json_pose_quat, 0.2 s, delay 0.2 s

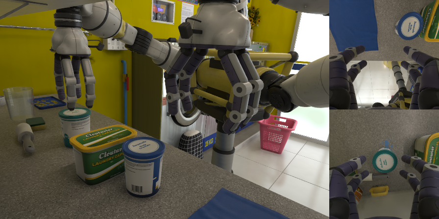R 805 113 180, 0 0 -100, -21 98 0, 117, tips 30 -72 234, 29 71 234, -29 71 234, -29 -71 235. L 521 519 227, 0 0 -100, 39 -92 0, 129, tips 30 78 235, 29 -77 235, -29 -78 235, -29 77 235. Camera 818 938 382, -39 -87 -29, -92 40 4
{"right": {"position": [0.805, 0.113, 0.180], "rotation": [0.002, 0.104, -0.995, -0.001], "gripper": 0.117, "thumb": [0.030, -0.072, 0.234], "index": [0.029, 0.071, 0.234], "middle": [-0.029, 0.071, 0.234], "ring": [-0.029, -0.071, 0.235]}, "left": {"position": [0.521, 0.519, 0.227], "rotation": [0.001, 0.980, 0.200, 0.000], "gripper": 0.129, "thumb": [0.030, 0.078, 0.235], "index": [0.029, -0.077, 0.235], "middle": [-0.029, -0.078, 0.235], "ring": [-0.029, 0.077, 0.235]}}

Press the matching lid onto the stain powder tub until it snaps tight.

{"right": {"position": [0.758, 0.069, 0.216], "rotation": [0.001, 0.104, -0.995, -0.001], "gripper": 0.130, "thumb": [0.030, -0.078, 0.234], "index": [0.029, 0.078, 0.234], "middle": [-0.029, 0.078, 0.234], "ring": [-0.029, -0.078, 0.234]}, "left": {"gripper": 0.130, "index": [0.029, -0.078, 0.235], "middle": [-0.029, -0.077, 0.234], "ring": [-0.029, 0.077, 0.234]}}
